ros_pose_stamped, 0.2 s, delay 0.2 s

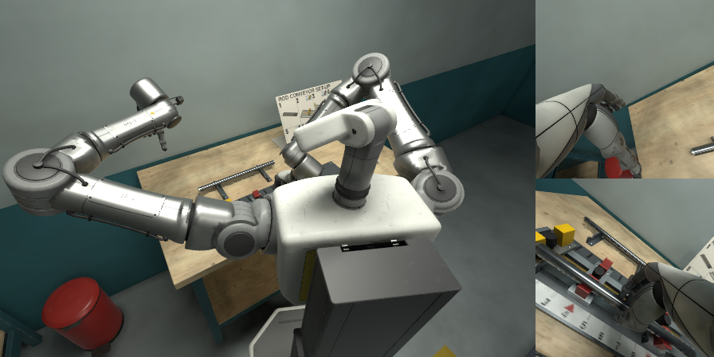R 413 75 72, -1 1 -100, 90 43 0, 23, tips 15 31 134, 25 71 135, 6 71 135, -12 73 131. L 523 514 300, 0 0 -100, -82 -57 0, 104, tips 9 10 133, 25 -112 135, 6 -113 135, -11 -113 131. Base. Camera -308 210 815, 74 -8 -66, -11 -99 -1
right_pose: {position: {x: 0.4132, y: 0.0750, z: 0.0718}, orientation: {x: -0.534, y: -0.845, z: -0.001, w: 0.004}}
right_gripper: {position: 0.0234}
right_thumb: {thumb_x: 0.0154, thumb_y: 0.0313, thumb_z: 0.1338}
right_index: {index_x: 0.0249, index_y: 0.0709, index_z: 0.1354}
right_middle: {middle_x: 0.0057, middle_y: 0.0709, middle_z: 0.1346}
right_ring: {ring_x: -0.0115, ring_y: 0.0734, ring_z: 0.1309}
left_pose: {position: {x: 0.5234, y: 0.5136, z: 0.2995}, orientation: {x: 0.887, y: -0.462, z: 0.000, w: 0.000}}
left_gripper: {position: 0.1037}
left_thumb: {thumb_x: 0.0088, thumb_y: 0.0100, thumb_z: 0.1331}
left_index: {index_x: 0.0249, index_y: -0.1124, index_z: 0.1349}
left_middle: {middle_x: 0.0065, middle_y: -0.1126, middle_z: 0.1353}
left_ring: {ring_x: -0.0113, ring_y: -0.1133, ring_z: 0.1313}
base: {forward: 0.0000, left: 0.0000, turn_left: 0.000}

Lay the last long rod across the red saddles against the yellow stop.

right_pose: {position: {x: 0.4379, y: 0.0999, z: 0.1254}, orientation: {x: -0.534, y: -0.845, z: 0.000, w: 0.004}}
right_gripper: {position: 0.0394}
right_thumb: {thumb_x: 0.0141, thumb_y: 0.0240, thumb_z: 0.1340}
right_index: {index_x: 0.0249, index_y: 0.0782, index_z: 0.1354}
right_middle: {middle_x: 0.0062, middle_y: 0.0787, middle_z: 0.1352}
right_ring: {ring_x: -0.0116, ring_y: 0.0793, ring_z: 0.1313}
left_pose: {position: {x: 0.5230, y: 0.5133, z: 0.3001}, orientation: {x: 0.887, y: -0.463, z: 0.001, w: 0.000}}
left_thumb: {thumb_x: 0.0088, thumb_y: 0.0099, thumb_z: 0.1331}
base: {forward: -0.0001, left: 0.0000, turn_left: 0.000}
